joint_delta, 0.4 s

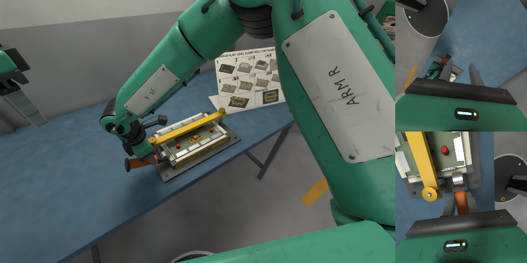R joints 127 -12 -129 97 -55 57 150, 478 87 943, 7 -18 -98, -92 -39 0, 27. L joints 128 57 -93 119 122 -105 -156, 424 263 1202, 0 0 -100, 65 76 0, 41. Torso joints 603. Base. Head -10 45. Camera 135 -11 1396, 69 -12 -71, -17 -98 0

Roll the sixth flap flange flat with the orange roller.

R513500494504498516498473 L500499500500500500500500 B500500500 E500500
